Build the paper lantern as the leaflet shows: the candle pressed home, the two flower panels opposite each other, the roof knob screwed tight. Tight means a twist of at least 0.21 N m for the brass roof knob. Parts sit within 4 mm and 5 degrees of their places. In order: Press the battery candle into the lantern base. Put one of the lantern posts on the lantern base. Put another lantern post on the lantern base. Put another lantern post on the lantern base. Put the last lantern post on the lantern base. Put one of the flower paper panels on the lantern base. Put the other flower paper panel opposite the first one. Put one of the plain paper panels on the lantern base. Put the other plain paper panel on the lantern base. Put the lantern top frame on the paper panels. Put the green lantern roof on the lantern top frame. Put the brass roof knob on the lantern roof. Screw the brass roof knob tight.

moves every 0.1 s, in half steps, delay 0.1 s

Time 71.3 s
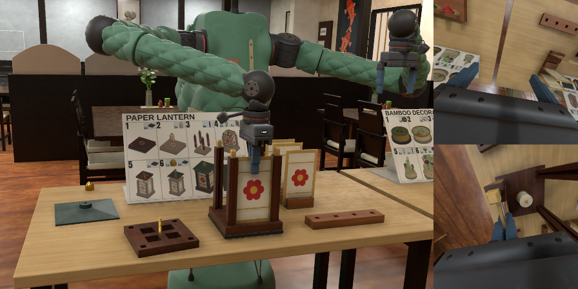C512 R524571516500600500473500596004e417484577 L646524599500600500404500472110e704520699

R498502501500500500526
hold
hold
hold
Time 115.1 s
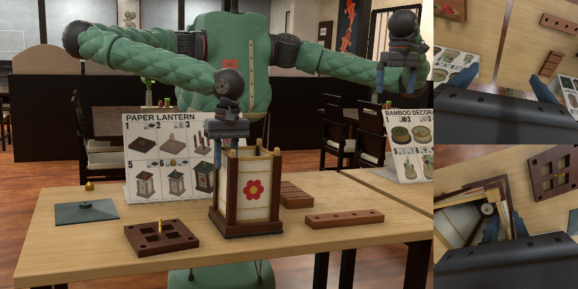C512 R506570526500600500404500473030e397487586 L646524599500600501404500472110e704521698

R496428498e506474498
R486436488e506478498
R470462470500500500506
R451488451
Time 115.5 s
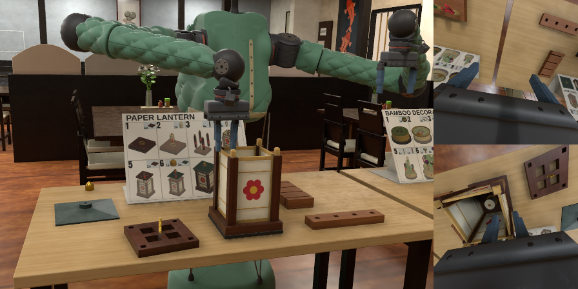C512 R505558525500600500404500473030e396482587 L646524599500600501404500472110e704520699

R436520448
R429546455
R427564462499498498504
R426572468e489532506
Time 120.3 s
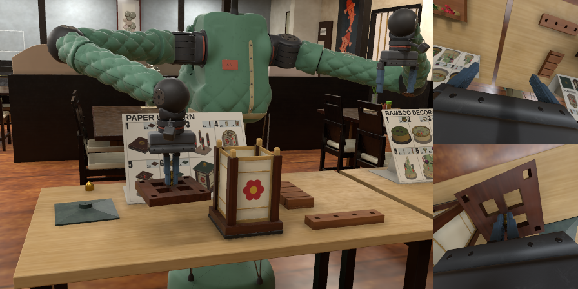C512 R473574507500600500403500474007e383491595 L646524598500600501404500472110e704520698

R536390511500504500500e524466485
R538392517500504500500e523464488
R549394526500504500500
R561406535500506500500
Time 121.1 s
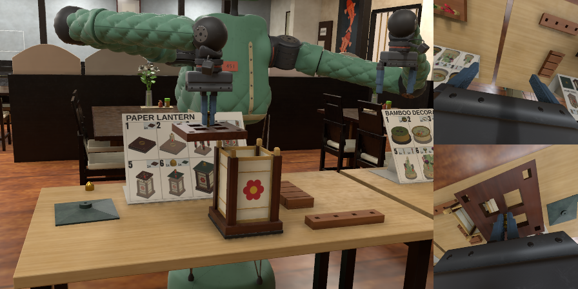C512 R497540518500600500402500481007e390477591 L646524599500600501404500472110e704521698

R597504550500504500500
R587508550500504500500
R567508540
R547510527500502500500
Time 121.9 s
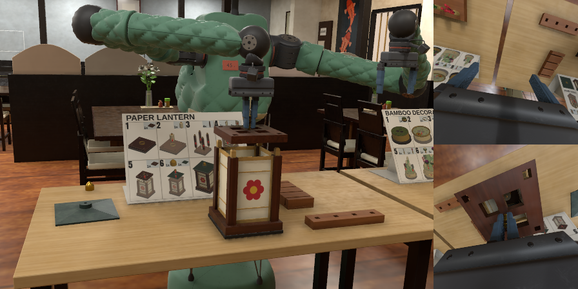C512 R521544531499600500401499485007e406477583 L647525598500600501404500472110e704521698

hold
hold
R497496502
hold
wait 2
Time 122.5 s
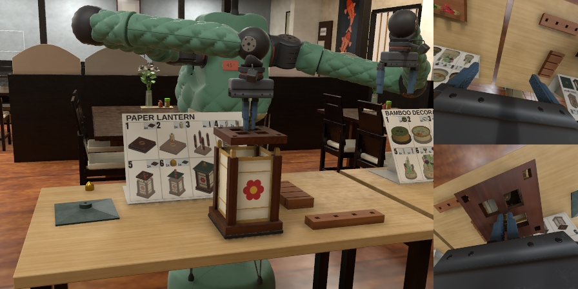C512 R521545531499600500401499485007e406477583 L647525599500600501404500472110e704521698

R496496501
R494496502e509500496
Re511502494
hold
hold
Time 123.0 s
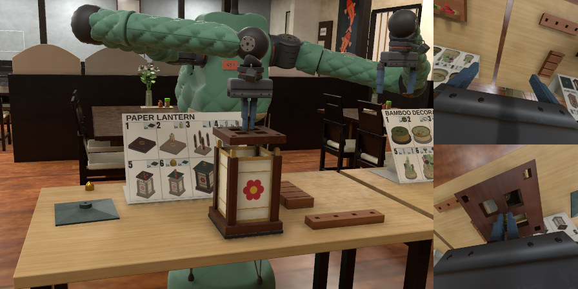C512 R521545531499600500401499485007e405476583 L646524598500600501404500472110e704521698

hold
R497502502
R497510502
R497514502
R496514501
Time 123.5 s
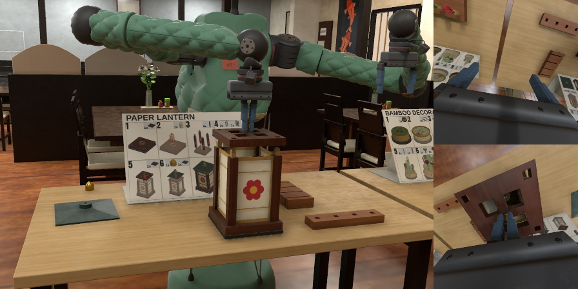C512 R520547531499600500401499485007e405477583 L647525598500600501404500472110e704521698

R496514501
R497512502
R498504501
hold
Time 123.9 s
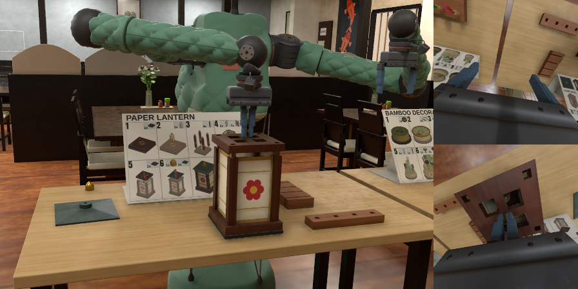C512 R520550531499600500401499485007e405479583 L646525598500600501404500472110e704520698

hold
hold
R500504503
R500510503
R500514503
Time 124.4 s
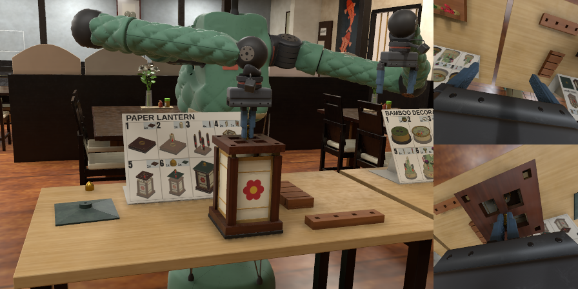C512 R520551531499600500401499485007e405479582 L646524599500600501404500472110e704520699

R500512503
R498508504
hold
hold
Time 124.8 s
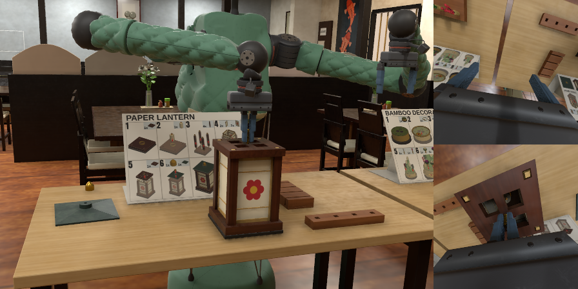C512 R521553531500600500401500485007e406481582 L646524599500600501404500472110e704520698

hold
R498502501500500500533
hold
R497502502
hold
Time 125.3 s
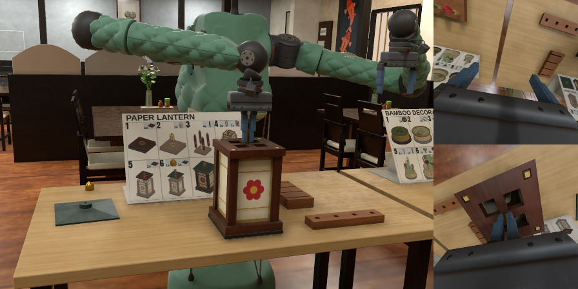C512 R521554531500600500401500485017e406481582 L647525599500600501404500472110e704521698

hold
hold
R497494502
R498484501e515496494
R497472502e512486496
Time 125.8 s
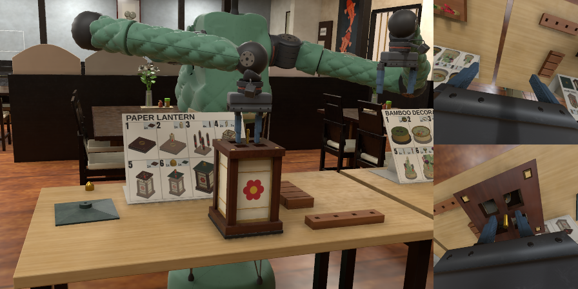C512 R521554531499600500401499485040e406481582 L647525598500600501404500472110e704520698

R488452504
R475438506500502500500
R451444511
R429462518500504500505
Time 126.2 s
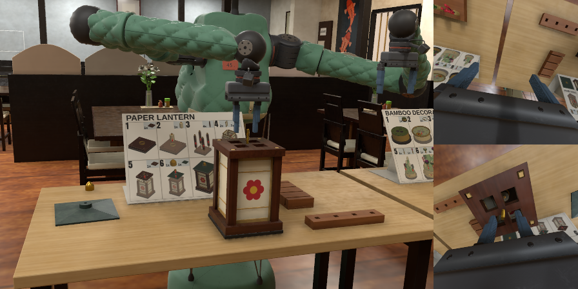C512 R518546531499600500401499485040e403476584 L647525598500600501404500472110e704521698

R404490521500504500500
R393510520500504500500e427514542
R392528518502504499500e425522546
R394538519502506499500e432526546
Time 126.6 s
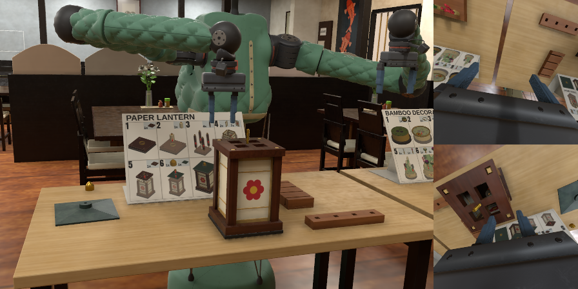C512 R501542535500600500401500488045e388477593 L646524599500600500404500472110e704521698

R400546517e436530545
R404548514498504501505e445528543
R406548518498504501500e446526545
R405552523500504500503e447526549
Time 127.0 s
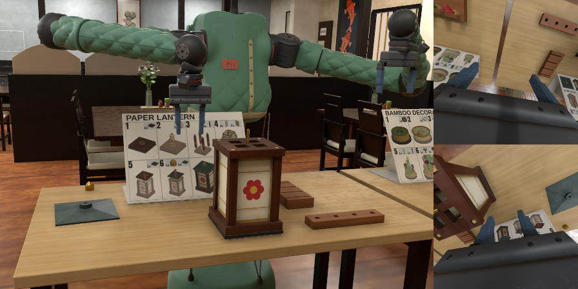C512 R479552538500600500400500491050e371482604 L646524598500600500404500472110e704520699

R402554523500506500500
R402560518500506500500
R405556516500504500500
R409556518500504500500
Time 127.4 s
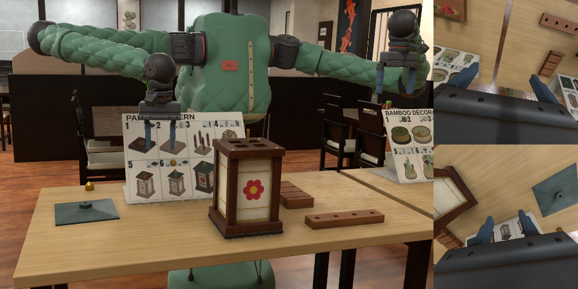C512 R459564542500600500400500495053e358487617 L646524599500600501404500472110e704521698

R409554522501504502500
R411550521501504502505
R410548520500506500500e469510543
R408550516
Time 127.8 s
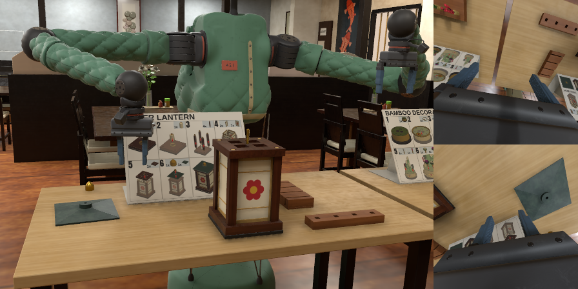C512 R439576545500600501400500498053e349492630 L646524598500600501404500472110e704521698

R409552515498504501500
R409556515498504501497
R408554514500506500500
R420546512
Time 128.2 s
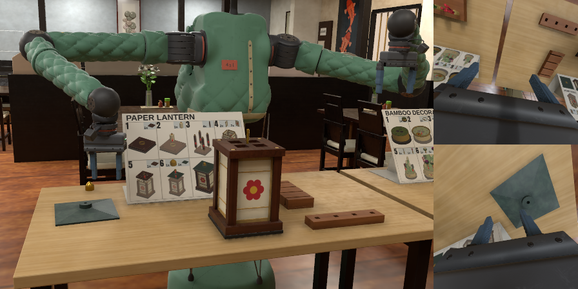C512 R419588549500600500400500501058e342494642 L646524598500600501404500472110e704521698

R440538510498502501500
R460534510498502501500
R482522506
R494514505
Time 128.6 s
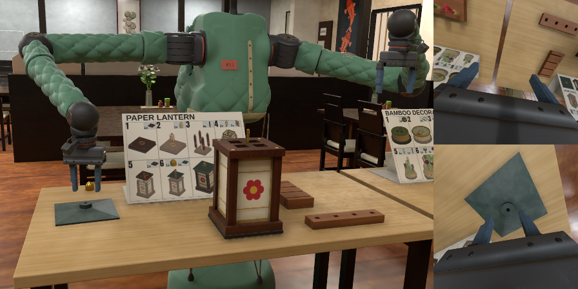C512 R406598550500600500400500503055e339496648 L646524598500600501404500472110e704521698

hold
hold
R502496503
hold
hold
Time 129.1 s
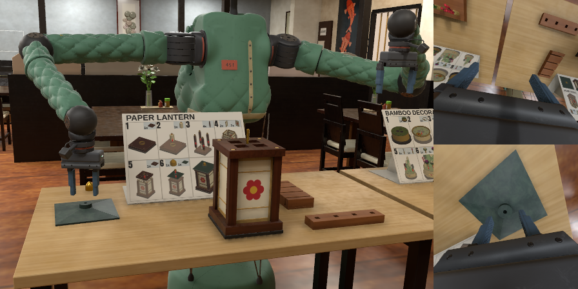C512 R405600551500600500400500503055e339496648 L646524598500600501404500472110e704521698

hold
hold
R506496501
hold
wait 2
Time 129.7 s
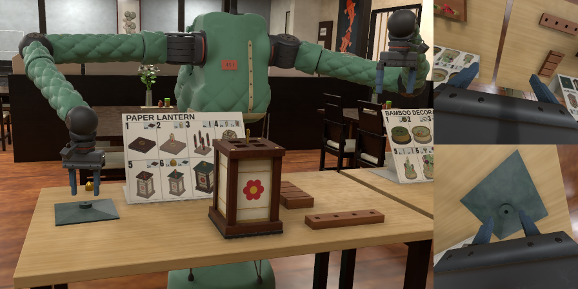C512 R405600551500600500400500503055e339496647 L646524598500600501404500472110e704521698

R501504502
R501512502
R501524502
R500534503
R500530503
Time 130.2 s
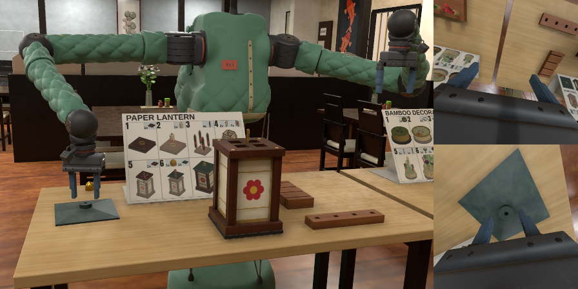C512 R405603550500600500400500503055e339497646 L646524598500600501404500472110e704521698

R501518502
hold
hold
R500496503500500500460
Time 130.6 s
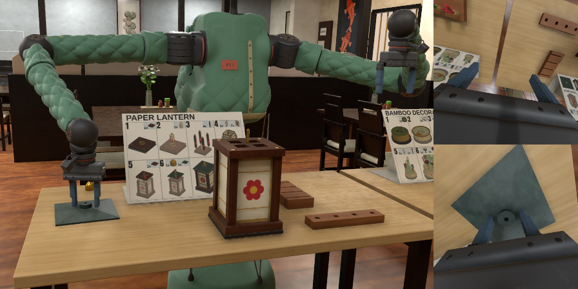C512 R405609550500600500400500504055e340498645 L646524598500600501404500472110e704521698

R500496503500500500460
R501496502500500500460
R501496502500500500466
R501494502
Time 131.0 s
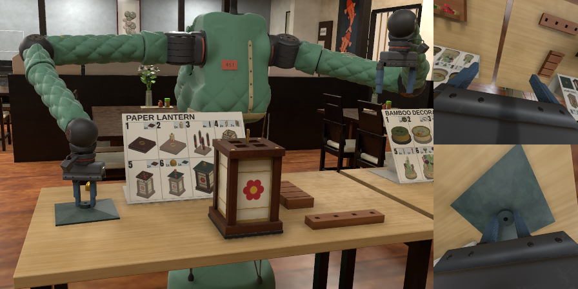C512 R405609551500600500400500504033e340498645 L646524598500600501404500472110e704521698

R502486503
R502472503
R501452502
R501430502
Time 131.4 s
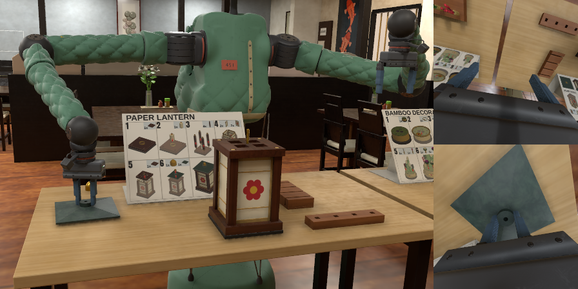C512 R405607551500600500400500503033e340497645 L646524598500600501404500472110e704521698

R509406496
R521394492e501486492
R541398482500502500500e511484472
R559412476e523486453
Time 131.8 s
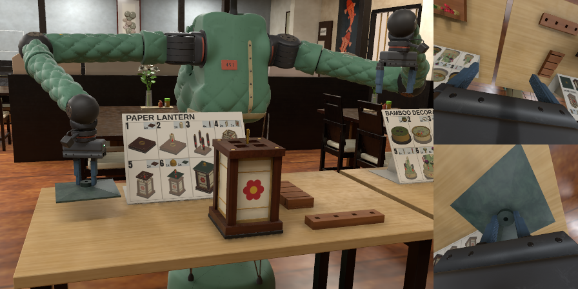C512 R407589550500600500400500503033e338495649 L646524599500600501404500472110e704521698

R574424472e531486437
R580428470500502500500
R580426470
R577424470
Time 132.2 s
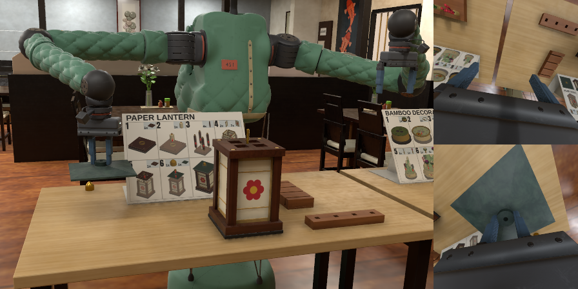C512 R421573543500600500400500505033e343492640 L646524598500600501404500472110e704521698

R577424470500502500500
R578426467e549474429
R577430466498502501500
R577432466
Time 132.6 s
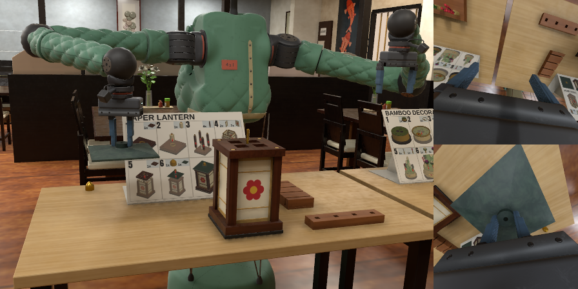C512 R438558536500600501400500506033e350488628 L646524598500600501404500472110e704521698

R580434470
R588434474500502500500
R597440480
R606448486e575470427
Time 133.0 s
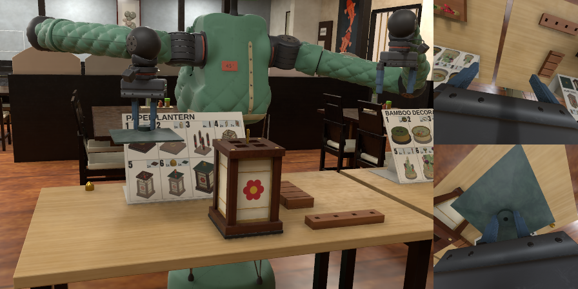C512 R454545529500600500400500508033e361482615 L646524598500600501404500472110e704521698

R604464493
R603472501499502498500
R606482509
R613484511500502500500e585484437
